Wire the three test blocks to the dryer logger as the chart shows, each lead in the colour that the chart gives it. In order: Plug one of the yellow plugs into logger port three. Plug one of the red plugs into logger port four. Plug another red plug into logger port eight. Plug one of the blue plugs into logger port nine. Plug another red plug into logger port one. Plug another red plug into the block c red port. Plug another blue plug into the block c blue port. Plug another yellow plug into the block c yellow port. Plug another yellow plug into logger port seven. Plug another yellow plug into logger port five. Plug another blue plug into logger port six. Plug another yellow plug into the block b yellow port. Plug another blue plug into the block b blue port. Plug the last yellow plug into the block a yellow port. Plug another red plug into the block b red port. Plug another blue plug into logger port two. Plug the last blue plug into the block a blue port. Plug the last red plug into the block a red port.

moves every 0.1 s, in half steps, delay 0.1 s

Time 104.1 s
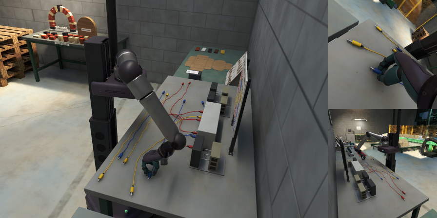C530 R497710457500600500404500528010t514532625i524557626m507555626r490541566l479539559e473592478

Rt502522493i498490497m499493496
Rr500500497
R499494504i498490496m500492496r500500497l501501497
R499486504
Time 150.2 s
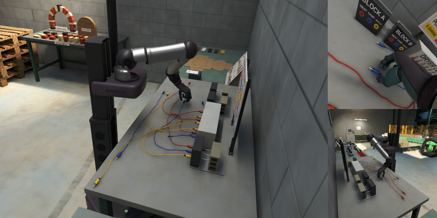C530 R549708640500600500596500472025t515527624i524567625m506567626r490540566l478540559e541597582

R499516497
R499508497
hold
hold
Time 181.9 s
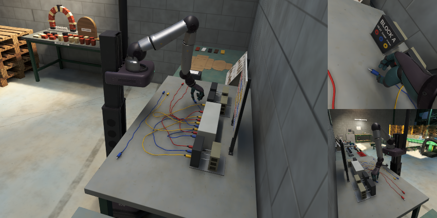C530 R571705641500600500597500525024t515528624i524566625m506566625r490540566l479539560e544570609

R499524497
R499516497
R499508497
hold
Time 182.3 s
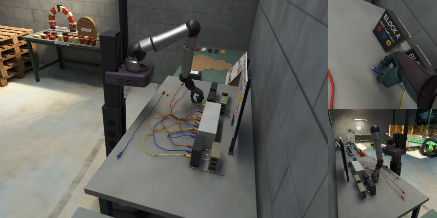C530 R571710641500600500597500525024t515528624i524566625m506566625r490540566l479539560e546573609

hold
hold
Rt500503500i500496500m500496500
hold
Rt500504500i500496500m500496500
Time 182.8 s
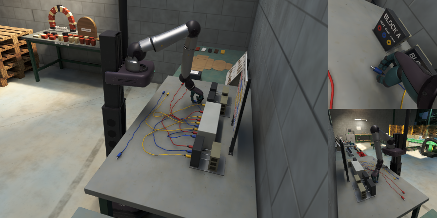C530 R571710641500600500597500525021t515528624i524563625m506564625r490540566l479539560e546573609

Rt500504500i500496500m500496500
Rt500504500i500496500m500496500
Rt500505500i500496500m500496500
Rt500505500i500495500m500495500
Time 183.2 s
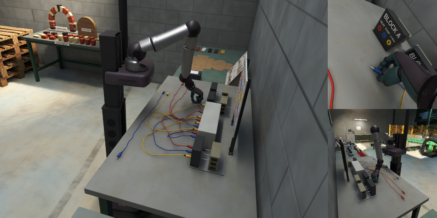C530 R571710641500600500597500525015t515530625i524559625m506559625r490540566l479539560e546573609

Rt500506500i500495500
Rt500502499i499500500m500495500
Rm500495500
Ri500501499m500495500
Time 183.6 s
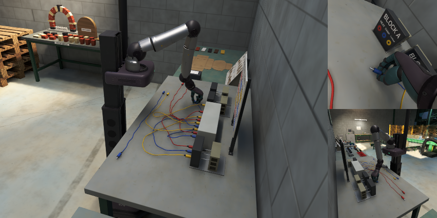C530 R571710641500600500597500525011t515530625i524557626m506555625r490540566l479539560e546573609

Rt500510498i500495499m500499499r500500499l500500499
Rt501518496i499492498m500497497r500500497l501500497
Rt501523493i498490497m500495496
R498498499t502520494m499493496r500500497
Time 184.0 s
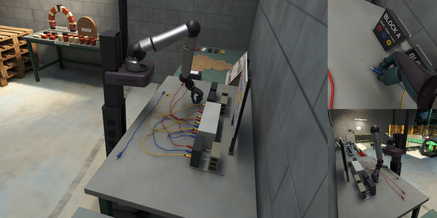C530 R571710641500600500597500525008t515533625i524557626m507554625r490540564l479539557e546573609

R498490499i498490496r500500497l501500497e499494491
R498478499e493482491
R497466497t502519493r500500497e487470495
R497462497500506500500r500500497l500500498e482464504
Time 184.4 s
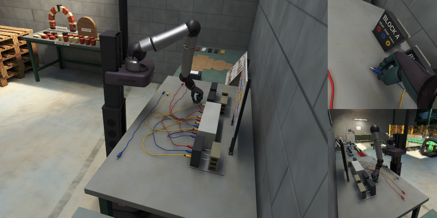C530 R572707641500600500597500525008t515533625i524557626m506554625r490540561l479539555e545571607

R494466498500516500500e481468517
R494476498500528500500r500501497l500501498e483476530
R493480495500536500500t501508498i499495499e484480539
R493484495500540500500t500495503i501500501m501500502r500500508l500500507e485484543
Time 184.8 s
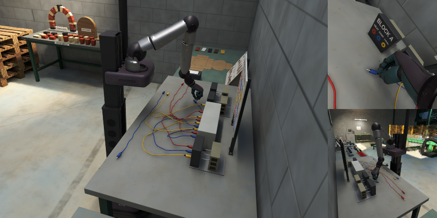C530 R571702641500600500599500512000t515544621i523552624m505550623r491541557l479540552e542566611

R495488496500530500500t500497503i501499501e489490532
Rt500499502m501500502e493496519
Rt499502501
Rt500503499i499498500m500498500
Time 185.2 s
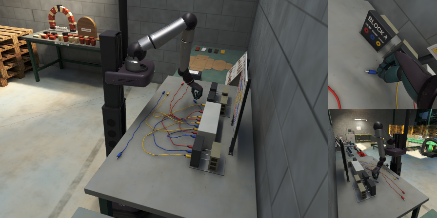C530 R571701640500600500600500499000t516541624i524552625m507551625r491540566l479539560e540564615

Rt500509497i498495499m499495498r500500497l500500497
R496498499500504500500t500505498i499497499m499497498r500500498l500500498
R489498501500514500500t500499499i500503499m500504499
R482496502500532500500t500490500i501510500m500512500r499500501l500500501
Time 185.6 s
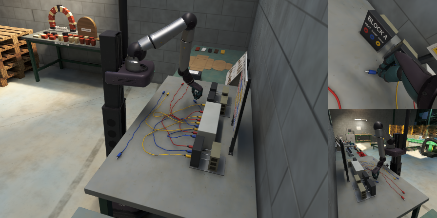C530 R570701640500600500600500496000t515542624i523551625m506550625r491540564l479539558e540564616

R473494505500552500500t500486501i501512500m500516501r499500502
R470494507500570500500i500512501m500513501
R469492504500582500500r500500501l500500501e488506547
R469492498500586500500t500497500
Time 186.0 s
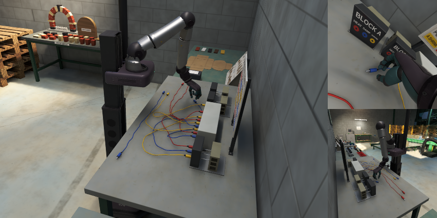C530 R567700641500600500594500467021t515529625i524564626m506565625r490540566l478539559e538564622

R469492491500588500500
R470494488499588502500
R475494485499588502500
R479492482499588502500
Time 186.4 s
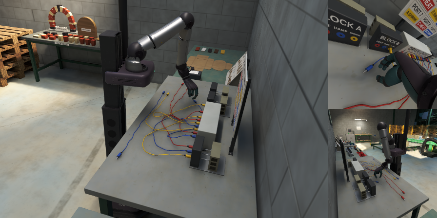C530 R562699640501600501560500420024t515527625i524566626m506566625r490540566l478539560e538566627

R483490477499588502500
R483490475499588502500
R487492470499588502500
R489492471499582502500
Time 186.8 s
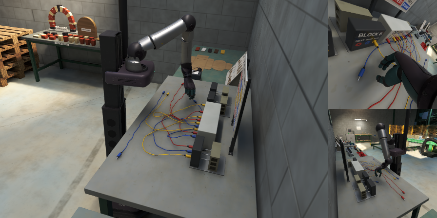C530 R559698636500600500513500401024t515527625i524566626m506566625r490540566l478539560e541569623

R491492471500568500500
R493492478500548500500
R494496485500526500500
hold
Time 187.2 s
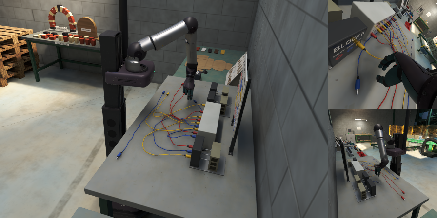C530 R558697632500600500481500402024t515527625i524566626m506566625r490540566l478539560e543570619

hold
hold
hold
R511504510
R525510519500496500500
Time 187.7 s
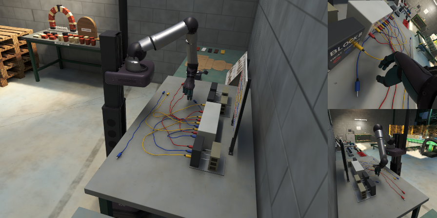C530 R559697632500600500479500402024t515527625i524566626m506566625r490540566l478539560e543571618

R528512522500474500500
R520508515500448500500
R512504508500426500500
R506502506501414498500
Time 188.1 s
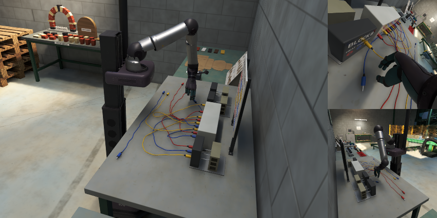C530 R563699636500600500503500400024t515527625i524566626m506566625r490540566l478539560e543572621

R505502504501410498500
R505502504500408500500
R502502505500408500500
R505500504500408500500
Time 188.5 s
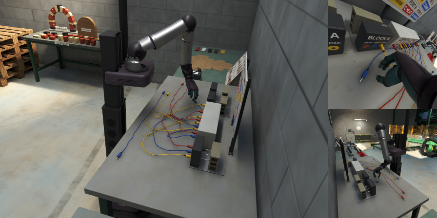C530 R564699636500600500554500416024t515527625i524566626m506566625r490540566l478539560e540567624

R502500505500408500500
R503500503500408500500
R503502503500408500500
R503502503502408501500
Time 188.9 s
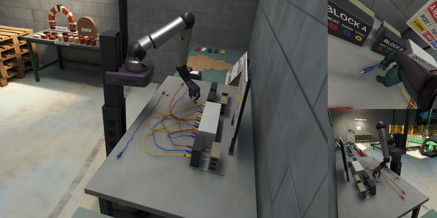C530 R566700637500600499590500457024t515527625i524566626m506566625r490540566l478539560e538564623

R502502505503408499500
R503502503503408499500
R504502506503412499500
R509504505502420501500
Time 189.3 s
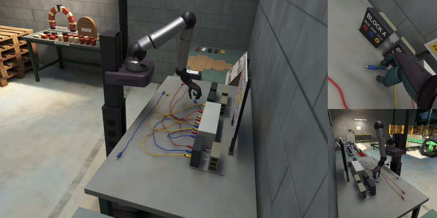C530 R566700639500600499600500510024t515527625i524566626m506566625r490540566l478539560e540563614

R519508513502444501500
R529512521
R525510519
R513504511501498498500
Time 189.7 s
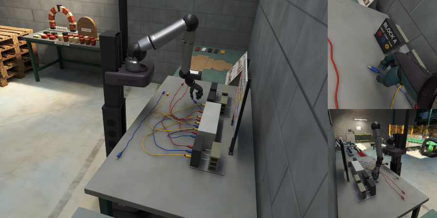C530 R570702642499600500594501534024t515527625i524566626m506566625r490540566l478539560e542565608

hold
hold
hold
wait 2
R501514496
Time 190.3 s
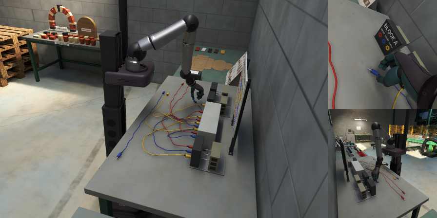C530 R571702642500600500594500534024t515527625i524566626m506566625r490540566l478539560e542565608

R502528494
R503536492
R501534496
R499524497
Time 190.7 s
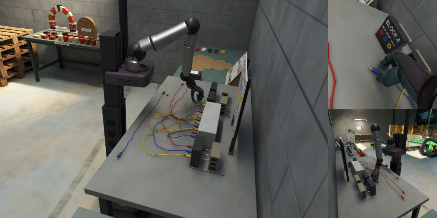C530 R572708641500600500594500534024t515527625i524566626m506566625r490540566l478539560e545571608

R498516499
R499508497
hold
hold
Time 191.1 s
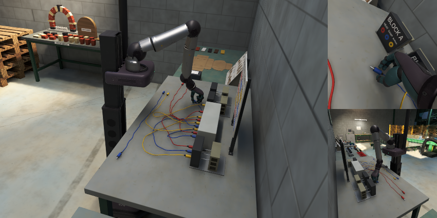C530 R572710641500600500594500534024t516527625i524566626m506566625r490540566l478539560e546573608

Rt499506500i500494500m500495500
hold
R496502499t499507500i500493500m500495500
Rt500506500i500493500m500494500
Rt500506500i500493500m500495500
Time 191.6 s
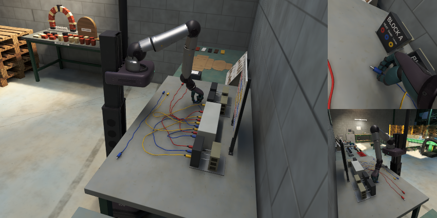C530 R572710641500600500594500534014t515532625i524560626m506561626r490540566l478539560e546573608

Rt500502499i500498499m500494500
Rm500494500
Rm500494500
Rt501508499i499494499m500499499
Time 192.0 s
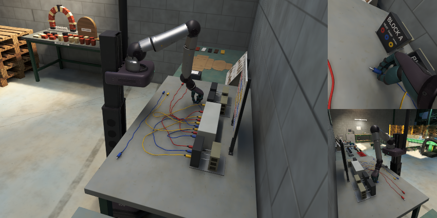C530 R572710642500600500594500534011t514531625i524558626m506555626r490540566l478539560e546573608

Rt501515496i499491498m500497497r500501498l501500498
Rt502521494i498489497m499494496r500500497
Rt502522493i497489496m499492496l501500497
Ri497489496r500500497
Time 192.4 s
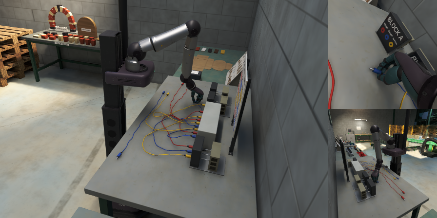C530 R572710642500600500594500534008t514533625i524556626m506555625r490540564l479539558e546573608

R497494497r500500497l501500498
R497486497l501500498
R497472497r500500497l500500498
R496460499
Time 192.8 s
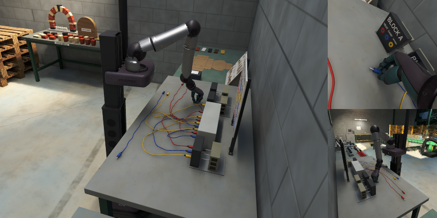C530 R572709641500600500594500534008t514534625i524557626m506555625r490540561l479539555e545571608

R497462497501512498500i498488496r500501497l500500498
R495470496500524500500
R495478496500534500500r500501498l500501498
R495482496500540500500
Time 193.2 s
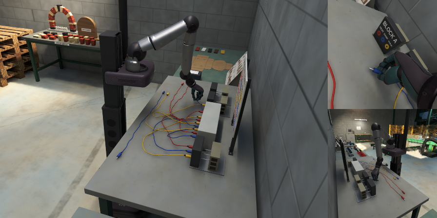C530 R571703641500600500597500526008t514534625i525556626m506555626r490541558l479540553e541565612

R493486495500544500500e485486543
R491486495500548500500t503521493m500491496r500501499l500501499
R492486493500550500500
R489488494500552500500
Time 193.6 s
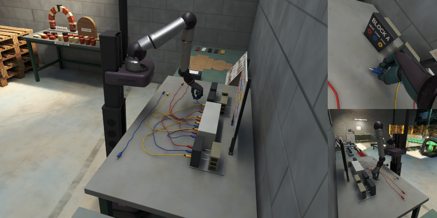C530 R571701641500600500600500503008t513534625i525556626m506555626r490541557l478541552e539563617

R490488492500556500500r499501499l500501499
R488490492498558499500
R488490492498560499500
R488490492498562499500
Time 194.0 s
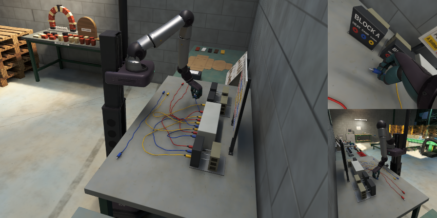C530 R569699639500600500594500467008t513534625i525556626m506556626r490542556l478542551e535562626

R488492492500566500500
R486492491500568500500
R483494488499572502500
R482494490499574502500
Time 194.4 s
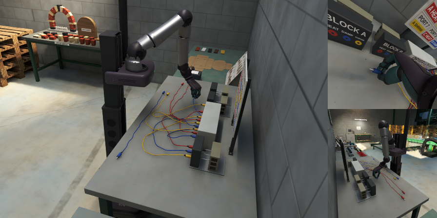C530 R568697638501600500575499434008t513534625i525556626m506556626r490542556l478542551e535562629

R481496487499578502500
R481496487500580500500
R481496487500584500500
R479496486500586500500
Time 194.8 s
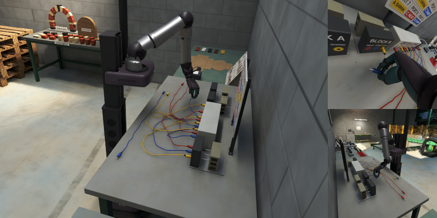C530 R565697636501600500537500407008t513534625i525556626m506556626r490542556l478542551e538566627

R477498486499584502500
R476498483499578502500
R473500480500558500500
R473498480502536501500
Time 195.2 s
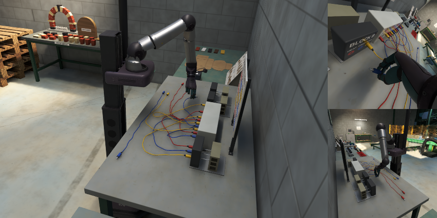C530 R561697634500600499489499401008t513534625i525556626m506556626r490542556l478542551e541569623

R478498484
R488498492500506500500
hold
hold
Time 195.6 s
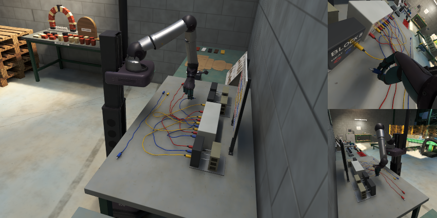C530 R558697632500600500478500402008t513534625i525556626m506556626r490542556l478542551e541568622

hold
R497498497
hold
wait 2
R516506491502512501500
